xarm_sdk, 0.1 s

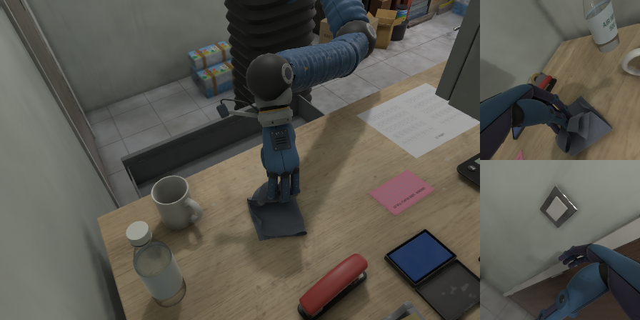R 844 87 517, 0 0 -100, 100 0 0, 116, tips 15 -27 139, 23 111 142, 6 111 142, -11 111 137. L 605 967 222, -1 -3 -100, -33 -94 3, 0, tips 14 -36 143, 25 -45 141, 6 -47 142, -11 -42 138. Camera 849 1355 777, -29 -65 -71, -87 48 -9
right.set_servo_cartesian([844.2, 86.8, 516.5, -179.9, 0.1, 90.0])
right.set_gripper_position(850)
right.move_thumb(15.0, -27.0, 138.7)
right.move_index(23.0, 110.7, 142.2)
right.move_middle(6.1, 111.0, 142.1)
right.move_ring(-10.5, 111.5, 137.5)
left.set_servo_cartesian([605.1, 966.9, 222.2, 178.4, 0.0, -19.5])
left.set_gripper_position(0)
left.move_thumb(14.3, -35.8, 143.4)
left.move_index(25.4, -45.3, 141.4)
left.move_middle(5.6, -47.5, 142.2)
left.move_ring(-10.8, -42.1, 137.7)

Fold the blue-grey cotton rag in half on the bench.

right.set_servo_cartesian([844.2, 87.0, 516.5, -179.9, 0.1, 90.0])
left.set_servo_cartesian([610.9, 982.3, 204.5, 179.3, -0.2, -19.5])
left.move_thumb(19.3, -80.8, 131.4)
left.move_index(17.5, -26.7, 130.8)
left.move_middle(5.1, -33.1, 134.8)
left.move_ring(-10.8, -42.5, 137.7)
